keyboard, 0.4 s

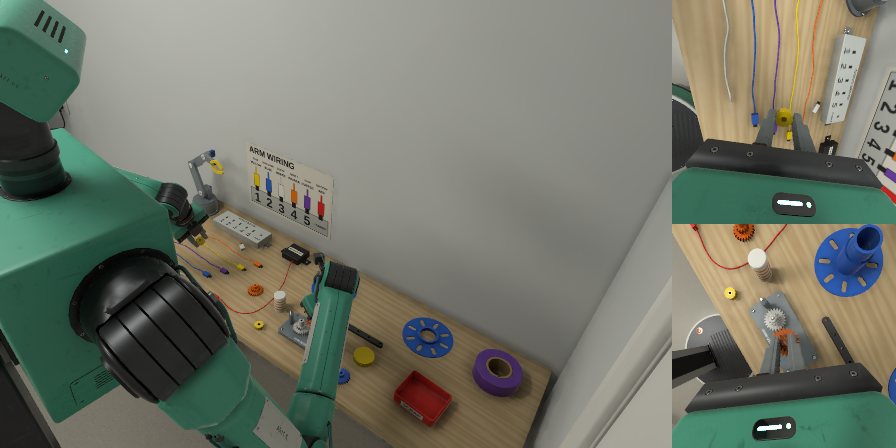R -4 868 801, -22 91 34, 83 -1 56, 12. L -369 861 1083, 16 92 37, 64 -38 67, 25. Base. Camera 970, 3 59 81, 100 -5 0

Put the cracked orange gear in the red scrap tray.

R> d42 r16 s29 k2 e10 x12 L> x12
